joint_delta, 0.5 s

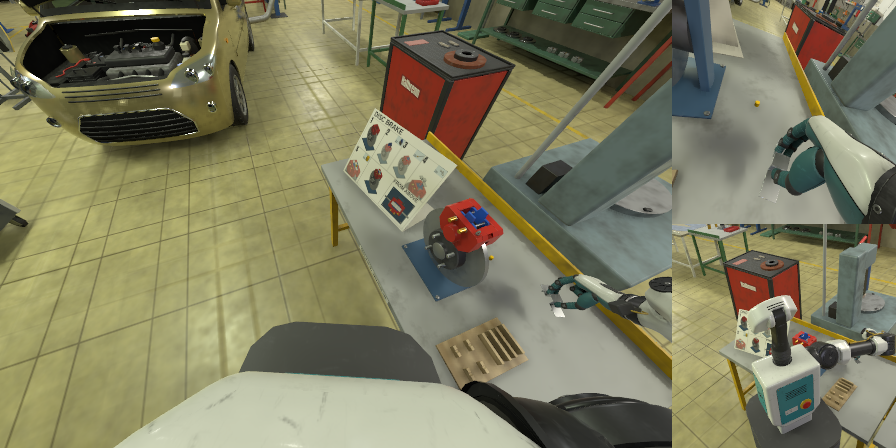R joints -26 77 69 128 -33 -43, 309 -628 821, 2 22 -98, 100 -9 1, 19, tips 14 26 124, 23 60 125, 6 60 125, -10 43 56, -22 41 51. Torso joints 386. Base. Camera 70 -3 1478, 58 4 -81, 5 -100 -1

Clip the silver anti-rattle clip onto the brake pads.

R642539610362342614485t502520494i499490496m500491496r500499500l500500500 B500500500
